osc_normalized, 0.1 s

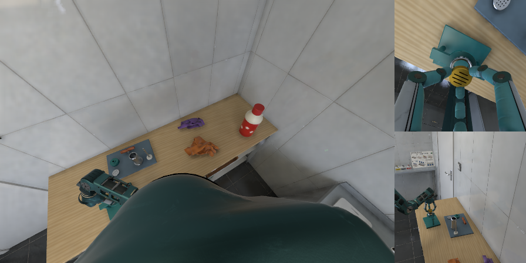R 333 394 150, 0 0 -100, 22 -98 0, 38, tips 0 -27 152, 24 14 152, -24 14 152. Base. Camera 97 -22 923, 52 -18 -84, -32 -95 0

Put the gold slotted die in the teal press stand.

[0.007, 0.000, -0.042, 0.000, 0.000, 0.000, 0.68, 0.000, 0.000, 0.000, 0.007, 0.003, 0.004, -0.007, 0.007, 0.006, 0.000, 0.000, 0.000]
